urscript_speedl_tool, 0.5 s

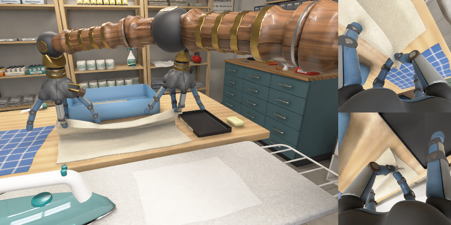R 24 323 907, -11 98 15, 30 18 -94, 0, tips 0 -12 175, 124 0 174, -1 7 172, -127 0 173. L -391 325 774, -6 99 9, 31 10 -95, 1, tips 0 10 176, 115 0 177, 3 -11 175, -116 0 177. Camera 424, -1 35 94, 100 2 0

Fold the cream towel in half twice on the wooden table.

speedl(in_tool([0.003, 0.108, 0.031, -0.26, 0.08, 0.00]), a=5) # right
rq_move(255) # right
set_thumb([0.000, 0.000, 0.000]) # right
set_index([0.000, 0.000, 0.000]) # right
set_middle([0.000, 0.000, 0.000]) # right
set_ring([0.000, 0.000, 0.000]) # right
speedl(in_tool([0.002, 0.101, 0.039, -0.16, 0.04, 0.00]), a=5) # left
rq_move(255) # left
set_thumb([0.000, 0.000, 0.000]) # left
set_index([0.000, 0.000, 0.000]) # left
set_middle([0.000, 0.000, 0.000]) # left
set_ring([0.000, 0.000, 0.000]) # left
